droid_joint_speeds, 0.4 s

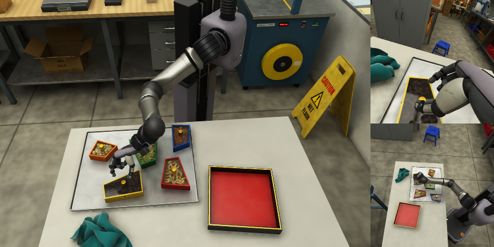R joints 139 130 69 94 13 96 -66, 150 -715 95, 26 -46 -85, -87 -49 0, 25, tips 12 13 104, 13 65 105, 5 36 62, -9 33 56. Torso joints 729. Base. Camera 660 -978 894, -45 52 -72, 76 65 0

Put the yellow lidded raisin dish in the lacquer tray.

[0.00, 0.03, -0.06, -0.02, -0.01, -0.05, 0.05, 0.69, 0.000, 0.000, 0.000, 0.000, 0.000, 0.000, 0.000, 0.000, 0.000, 0.000, 0.000, 0.000, 0.000, 0.000, 0.000, 0.000]
